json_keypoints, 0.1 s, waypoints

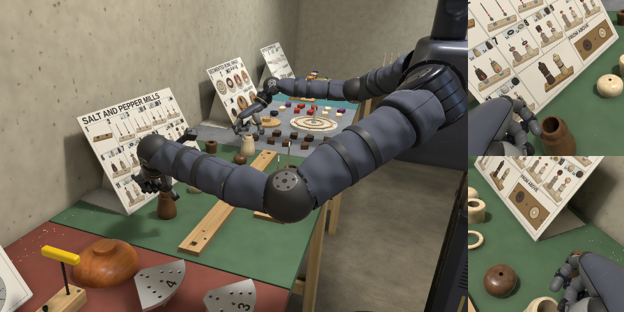R 630 -256 72, -19 28 -94, 84 54 0, 28, tips 16 17 106, 16 77 107, 7 43 74, -10 40 66, -22 39 60. L 632 286 92, -16 -31 -94, -89 46 0, 28, tips 16 -18 106, 16 -77 107, 7 -43 74, -10 -40 66, -22 -39 60. Base. Camera 120 1014 579, 38 -84 -39, -91 -41 2
{"right": {"points": [651.9, -290.0, 185.4, 609.6, -268.9, 72.5, 649.7, -243.0, 72.4], "thumb": [16.2, 17.2, 106.4], "index": [16.1, 76.6, 107.3], "middle": [6.6, 43.1, 74.0], "ring": [-10.2, 39.9, 65.9], "little": [-21.7, 39.0, 59.5]}, "left": {"points": [651.3, 323.0, 205.0, 611.2, 296.7, 92.4, 653.5, 274.9, 92.5], "thumb": [15.8, -17.5, 106.3], "index": [16.1, -76.8, 107.1], "middle": [6.6, -43.4, 74.0], "ring": [-9.8, -40.0, 66.1], "little": [-21.7, -38.8, 59.5]}, "base": [0.0, 0.0, 0.000]}

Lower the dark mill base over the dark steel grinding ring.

{"right": {"points": [652.3, -290.1, 175.1, 609.7, -269.2, 62.3, 650.0, -242.8, 62.2], "thumb": [16.2, 16.3, 106.0], "index": [15.7, 76.4, 107.9], "middle": [6.6, 43.2, 74.2], "ring": [-10.2, 40.2, 65.2], "little": [-21.5, 39.0, 59.6]}, "left": {"points": [671.4, 292.4, 205.5, 631.4, 266.3, 92.8, 673.8, 244.5, 92.9], "index": [15.9, -76.7, 107.0], "middle": [6.6, -43.4, 74.1], "ring": [-9.8, -40.1, 65.6], "little": [-21.2, -39.6, 58.7]}, "base": [0.1, 0.0, -0.001]}
